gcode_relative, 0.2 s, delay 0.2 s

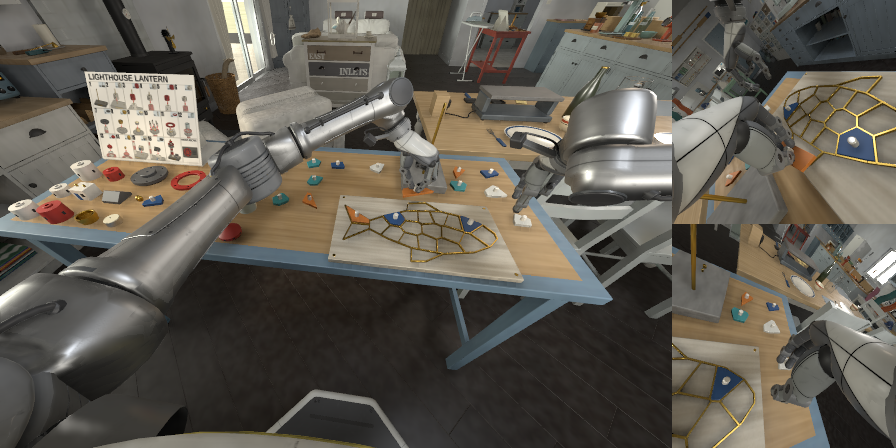R 585 -362 109, 0 0 -100, 85 -53 0, 35, tips 14 25 134, 26 76 135, 7 77 135, -11 44 71. L 672 -149 70, 6 -14 -99, 36 92 -11, 2, tips 17 -39 134, 26 -59 135, 6 -57 134, -11 -47 60. Base. Head 7 45. Camera 136 8 441, 69 9 -71, 13 -99 0

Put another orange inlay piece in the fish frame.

T1 G91 G1 X0.0 Y0.0 Z0.0 A0.0 B0.0 C0.0 S35.3
T2 G91 G1 X-2.5 Y-5.6 Z-9.7 A-0.4 B0.0 C-1.3 S0.0
T2 M100 (thumb) -1.0 1.9 1.0
T2 M100 (index) 0.2 -0.1 1.0
T2 M100 (middle) 0.4 -2.6 1.1
